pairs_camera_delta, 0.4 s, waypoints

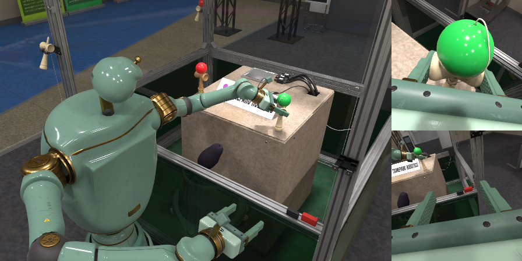R 129 225 904, 69 -27 67, 72 38 -59, 77. L 393 -92 1535, 90 41 16, -10 55 -83, 70. Camera 1798, 0 -84 -54

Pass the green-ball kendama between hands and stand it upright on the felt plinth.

R: position x=+0 y=+0 z=+0 | L: position x=+0 y=+8 z=+6 grip=-10
